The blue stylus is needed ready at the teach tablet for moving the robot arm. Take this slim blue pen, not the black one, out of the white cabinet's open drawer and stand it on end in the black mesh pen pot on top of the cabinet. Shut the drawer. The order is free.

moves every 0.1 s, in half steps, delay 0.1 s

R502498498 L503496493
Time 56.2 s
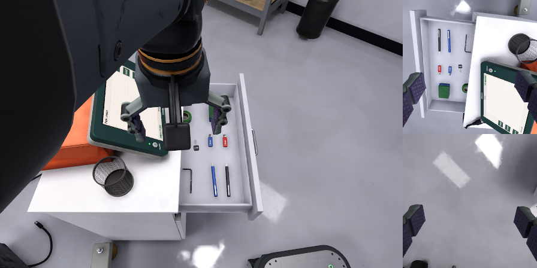C558 R660585355500600500401500487106e671551278 L494576299500600500401500487106e494487224

L501496494
L497500496502500502500
L490506498504500501500e501522492
L480516499507498503500e504542483
L472526500509498503500e507566477
L468538501511498504500
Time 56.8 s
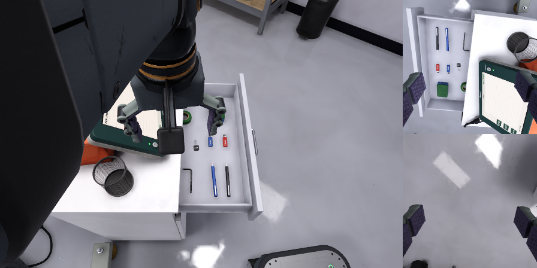C558 R660585355500600500401500487106e671551278 L491578300500600502401500486106e494490223

L468550501511498506500
L472562502509496507500
L480576503507496507500
L495590505507496505500
L513600508503496506500
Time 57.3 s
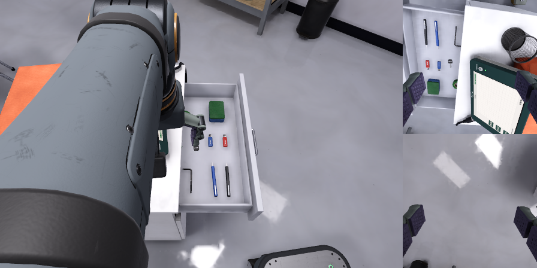C558 R660585355500600500401500487106e671551278 L485590301496600508401498484106e498510218

L534606511501498504500
L555608518498500502500
L576604523496502499500
L593598528493506497500
L606586533491508497500
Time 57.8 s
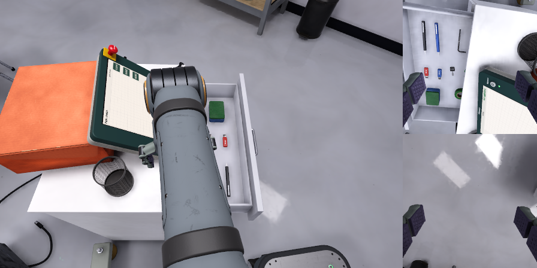C558 R660585355500600500401500487106e671551278 L493612304496600507401497484106e514537222

L610572534491510497500
L606556533491510497500
L595542528493510497500
L580530522495508497500
L559518515498506498500
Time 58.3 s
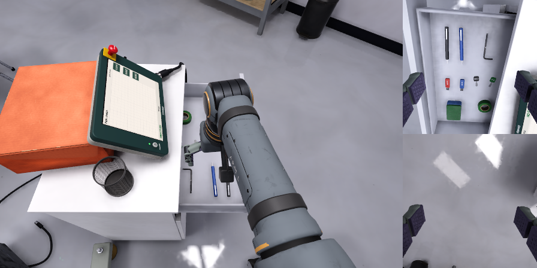C558 R660585355500600500401500487106e671551278 L514626311499600501400499491106e533552232

L536508511498504498500
R502498498
hold
hold
hold
hold
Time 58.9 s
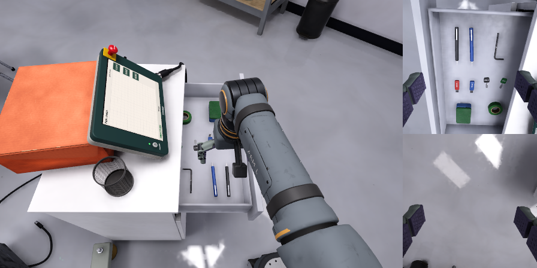C558 R660585355500600500401500487106e671551278 L520628313500600500400500493106e539555236

L502496498
L501496496
L501496496
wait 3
R502504498 L502504498
R502516498e500514502 L502514498e502516502
R502532498e500530502 L502530498e500532502
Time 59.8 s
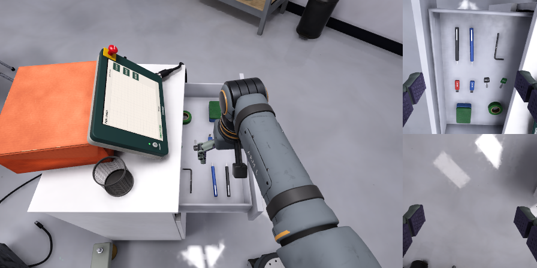C558 R660585355500600500401500487106e671551278 L520628313500600500400500493106e539555235

R502548498e500546502 L502544500e500548502
R502558498e500554500 L502558500e503554506
R502564498e500556500 L502564500e505556505
R502562498e500556500 L502562498e503556506
R502556498e500554502 L502556498e502556502
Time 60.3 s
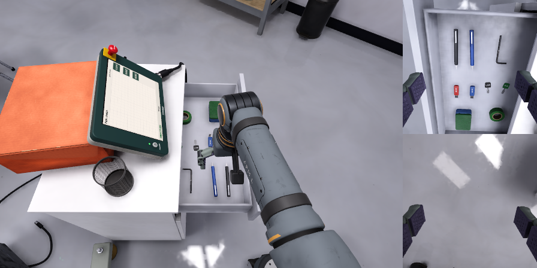C558 R660595355500600500401500487106e671560278 L520638313500600499400500493106e540563236

R502552498e500554502 L502552498e500554502
R502552498e500554502 L500552498e500554502
R502552498e500554502 L500552498e501554504
R502554498e500554502 L500552500e501554504
R500552498e498552502 L502550500e500554502
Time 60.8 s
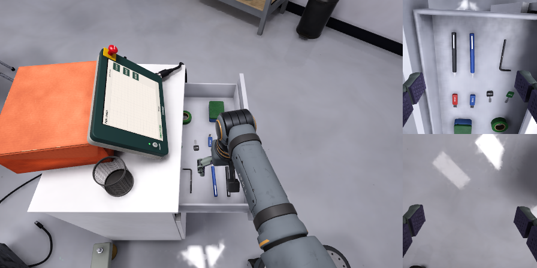C558 R661607355500600500401500487106e671571277 L520649313500600500400500493106e540575236

R500552498e498552502 L502550500e500554502
R500552498e498552502 L502550498e500554502
R502552498e501552504 L502552498e500554502
R502552498e501552504 L502552498e500554502
R502546498e501552504 L502546498e500554500
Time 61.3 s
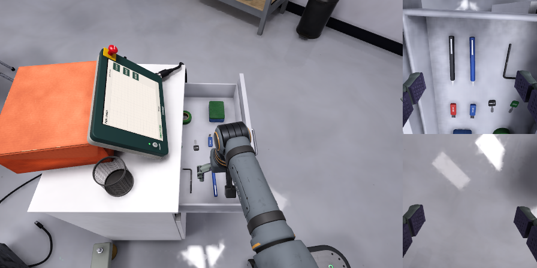C558 R660618355500600500401500487106e671583277 L520661313500600500400500493106e540586236

R502536498e499548506 L502536498e498550498
hold
hold
hold
L500500498
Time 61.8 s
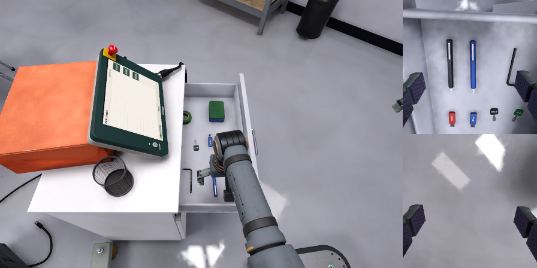C558 R660625355500600500401500487106e671591278 L520667313500600500400500493106e539594235

hold
hold
hold
L502520498500500500460
L500544498500500500460
L498574498500500500460
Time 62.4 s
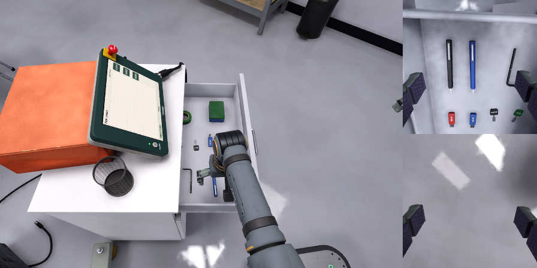C558 R661625355500600500401500487106e671591278 L520668313500600500400500493106e539594236

L496586501
L498588500502500502460
L500580500502500502460
L502566500502500502460
L502554498502500502467
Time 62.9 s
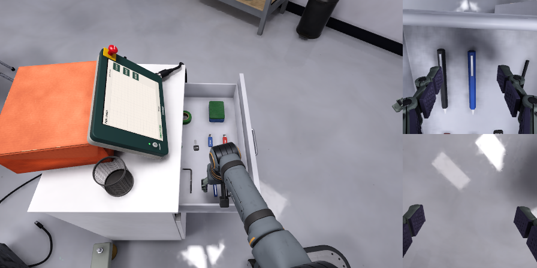C558 R660625355500600500401500487106e671591278 L519685313501600499400501493066e543595243

L502534498
hold
hold
L502498500500500500467
hold
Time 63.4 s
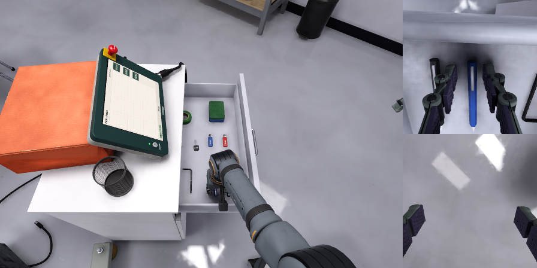C558 R660625355500600500401500487106e671591278 L519692313500600500400500493033e545594247

hold
hold
hold
hold
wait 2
L493476497497504507500
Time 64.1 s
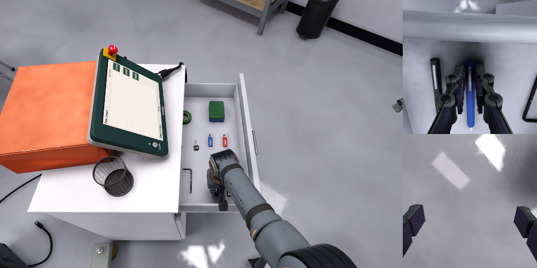C558 R661625355500600500401500487106e671591278 L519692313500600500400500493011e545594248

L488456498492510511500
L479432495485518519500
L475422494477524524500
L469416495474528526500
L467414497470532529500
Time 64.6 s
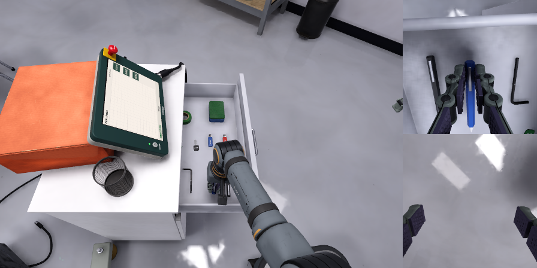C558 R661625355500600500401500487106e671591278 L516682312490599492401490504011e545594245

L464412499470532529500
L462410500470532529500
L458408500472532529500
L458406500472532529500
L453404499472532529500
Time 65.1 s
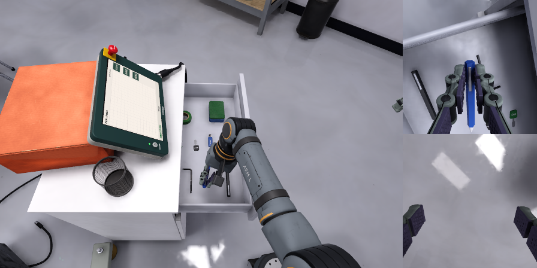C558 R661625355500600500401500487106e671591278 L508664313468592478408475529011e547594248

L451402499470532529500
L449400498470532529500
L449398498470532529500
L445396498470532529500
L441392499470532527500
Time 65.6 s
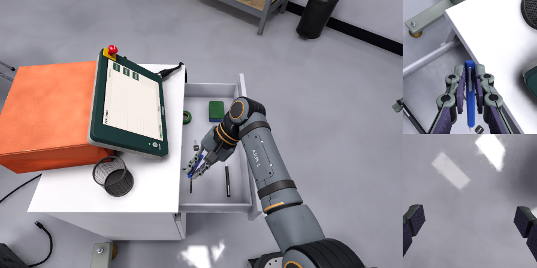C558 R661625355500600500401500487106e671591278 L498645313445578471423467555011e547594250

L435388498470532527500
L433386498470534527500
L427386497470534527500
L422386496470534527500
L414390493469534525500
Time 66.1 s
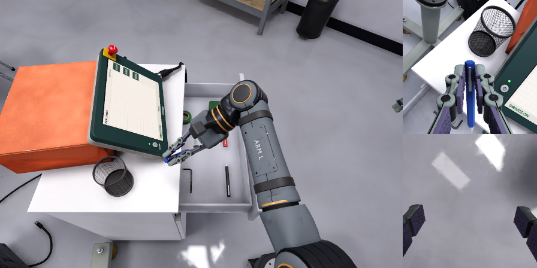C558 R661625355500600500401500487106e671591278 L484622313426561472445469578011e544593249

L410394491469534525500
L407406490469534525500
L405418488471534525500
L403434484471534525500
L400450481471534525500
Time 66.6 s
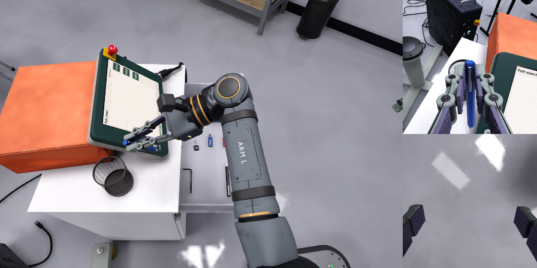C558 R660625355500600500401500487106e671591278 L465603311411542481471480593011e532589243

L402470478471534525500
L408486478473534524500
L424500479477530520500
L443506482480524517500
L468506487
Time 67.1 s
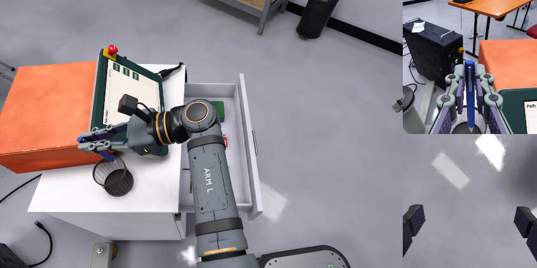C558 R660625355500600500401500487106e671591278 L446599307403524496495496600011e519582231

L487502492
hold
hold
hold
L500520498
L498544500
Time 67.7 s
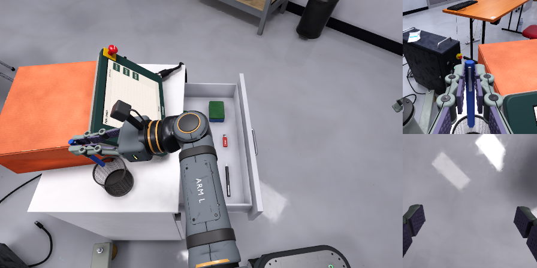C558 R660625355500600500401500487106e671591278 L443599306402521499499500600011e517580227

L496572503
R502500500 L493584505
L491592505
L489592506
L492582503500502500500
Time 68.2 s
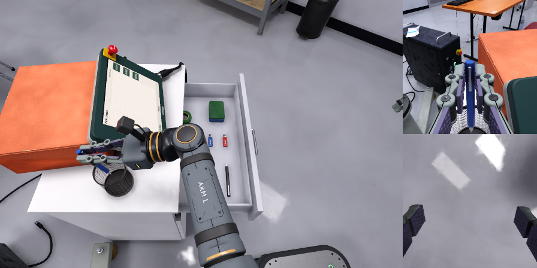C558 R660625355500600500401500487106e671591278 L441613307402521499499500600011e523585232

L494566503
L498550500
L500536498500502500515
L502522498
hold
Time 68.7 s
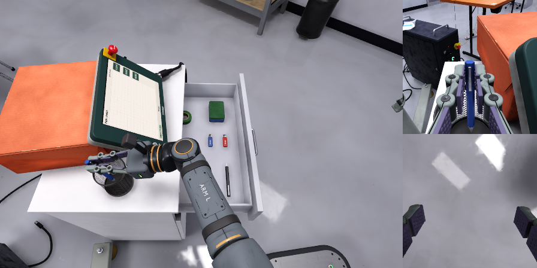C558 R660625355500600500401500487106e671591278 L439627308402521499499500600011e528588239

hold
hold
hold
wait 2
L530492498500498498500
L558486497498498498500
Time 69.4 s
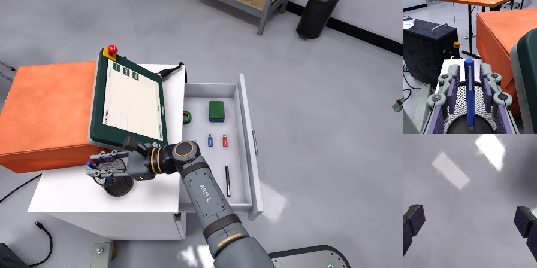C558 R660625355500600500401500487106e671591278 L440629308402521500500501600026e529588239

L599482499493494493500
L622480504486490490503
L639484511479484481500
L644490519474480476489
L644498529473478472500
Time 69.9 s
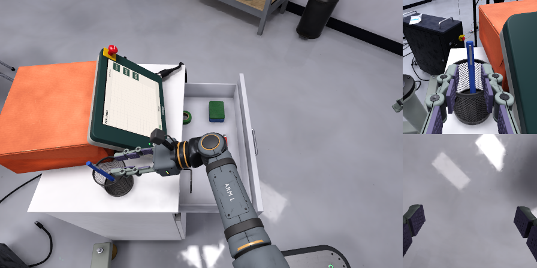C558 R660625355500600500401500487106e671591278 L458626308404526494496507600029e536593236

L643504537475478467480
L640510544479480467500
L641514550480482465479
L641520552484484464500
L644522553488486463500
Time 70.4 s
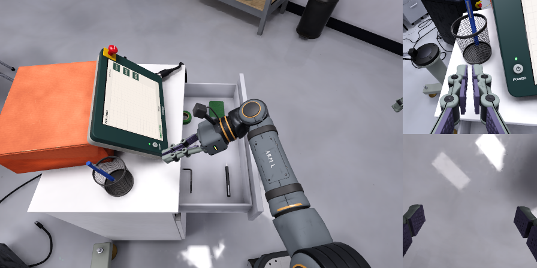C558 R660625355500600500401500487106e671591278 L487628316414544475486525596000e552595250

L642526553493488465500
L640526554497490466500
L636532554501492465500
L634536555503494465500
L632542555505494465500
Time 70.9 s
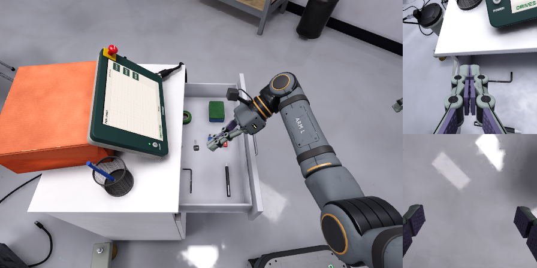C558 R661625355500600500401500487106e671591278 L515633328429562466485534593000e565589266

L632548555509494464500
L631554551511494464500
L628560545514494461500
L625572536516494459500
L615582523518494457500
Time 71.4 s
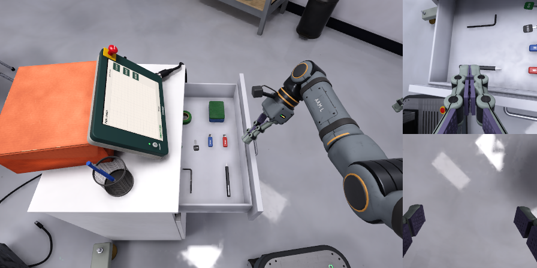C558 R661625355500600500401500487106e671591278 L542644339447578467490533594000e573580278

L598600503515494453500
L575610487513494454500
L544602471510494458500
L517582463507494469500
L499550470503496479500
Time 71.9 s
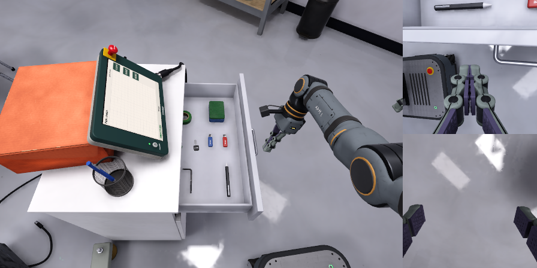C558 R661625355500600500401500487106e671591278 L562664340475593473494527596000e574576282

L497524480502498490500
hold
hold
hold
hold
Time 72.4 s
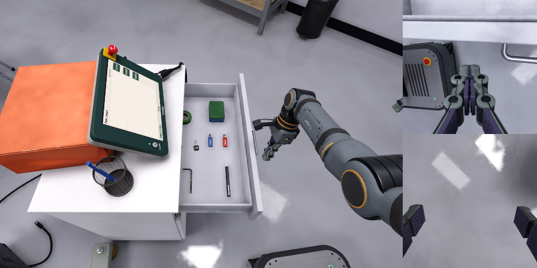C558 R661625355500600500401500487106e671591278 L562671337483595474495526597000e571580279

hold
hold
L497496496
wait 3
L481498493
L460498492
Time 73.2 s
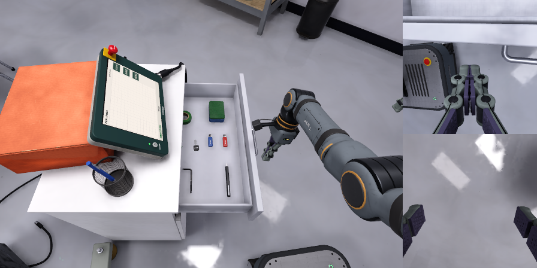C558 R661625355500600500401500487106e671591278 L561671337483595474495526597000e571580278

L442498491503502506500
L434496494507504509500
L428498493513506518500
L422498494516510524500
L408500492519512532500
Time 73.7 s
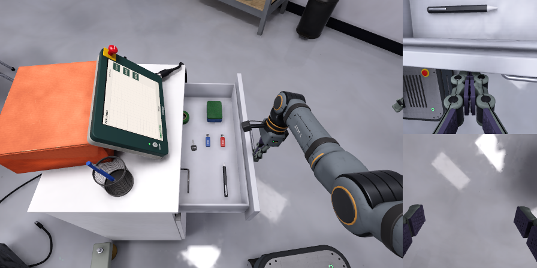C558 R661625355500600500401500487106e671591278 L549671336476595480496520598000e568586271

L400498493521514535500
L394498492524514537500
L392498492526514539500
L390498492526514539500
L390500492526514539500
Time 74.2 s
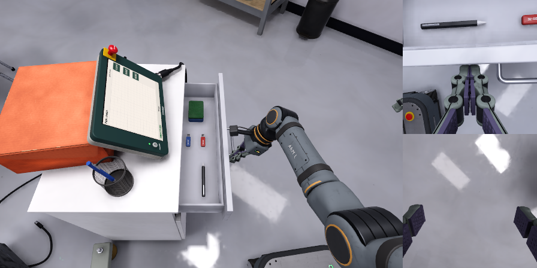C558 R661625355500600500401500487106e671591278 L530671335454589497502505600000e566592261

L390500492524514539500
L392502494524514537500
L400500495521514533500
L411498497521512529500
L425498497518510526500
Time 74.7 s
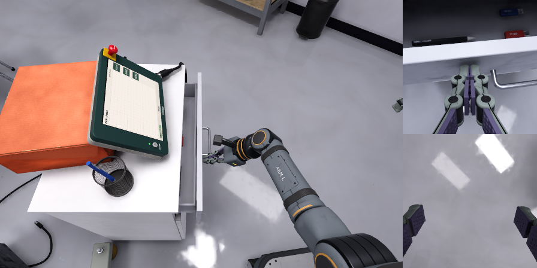C558 R661625355500600500401500487106e671591278 L509672333434573516513490599000e561596252

L437498497515508522500
L449498498511506517500
L459498498
L467498499
L476498500500500502500
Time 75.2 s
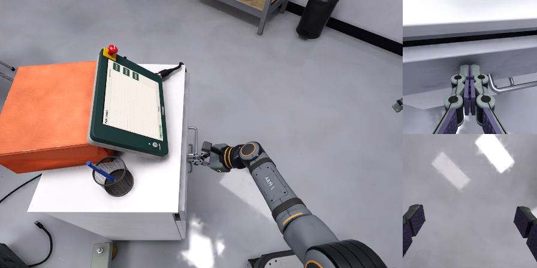C558 R661625355500600500401500487106e671591278 L497672333426563525519484597000e556596250

L480498499
L484498500
L484496500
L486496500
L488496500
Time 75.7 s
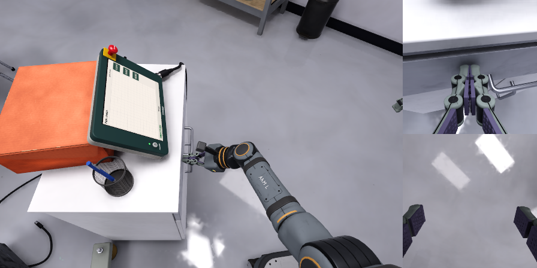C558 R661625355500600500401500487106e671591278 L493672333426562525519484597000e554595251

hold
hold
hold
L510490500500500502514
L533480501500500502540
L563468501
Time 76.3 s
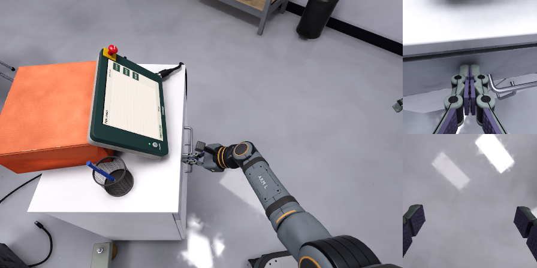C558 R661625355500600500401500487106e671591278 L493672333426563525519484597000e554595251

L592462496500500500540
L606454494502500500540
L610452493500500500540
R502498498 L596458496500500500536
L577466499
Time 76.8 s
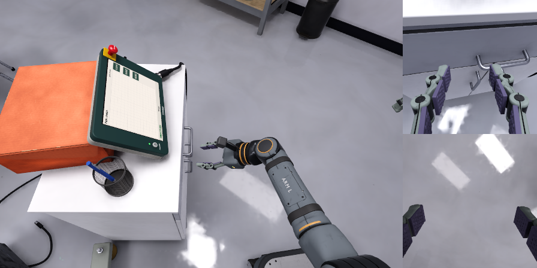C558 R661625355500600500401500487106e671591278 L509664333426562526520483597058e563599244

L546480499
hold
hold
hold
L502498498
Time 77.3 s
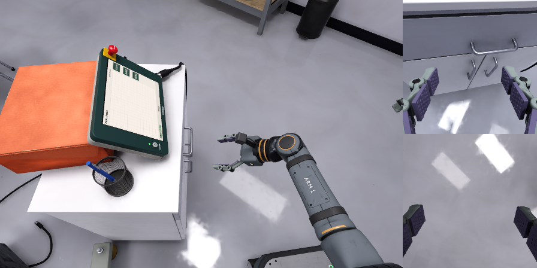C558 R661625355500600500401500487106e671591278 L519660334426562525519484597080e570599242

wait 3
L502500500
hold
hold
L502498500
hold
